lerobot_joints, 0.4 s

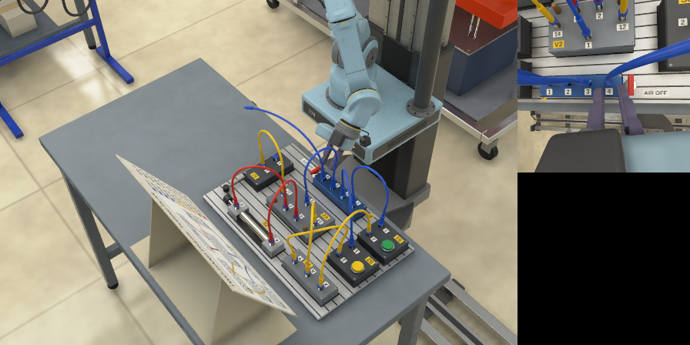R joints -15 23 42 140 88 -49 -30, 384 268 90, 63 10 -77, 16 -99 0, 18. Torso joints 456. Base. Camera 1201 1160 1398, -37 -56 -74, -80 60 -5
{"j1.pos": -15.3, "j2.pos": 22.5, "j3.pos": 42.1, "j4.pos": 139.8, "j5.pos": 88.1, "j6.pos": -48.5, "j7.pos": -29.5, "grip.pos": 25, "t1.pos": 455.5, "forward.pos": 0.0, "left.pos": 0.0, "turn_left.pos": 0.0}

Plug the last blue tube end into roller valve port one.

{"j1.pos": -7.5, "j2.pos": 9.5, "j3.pos": 45.6, "j4.pos": 142.2, "j5.pos": 86.0, "j6.pos": -29.8, "j7.pos": -48.7, "grip.pos": 25, "t1.pos": 455.4, "forward.pos": 0.1, "left.pos": 0.0, "turn_left.pos": 0.0}
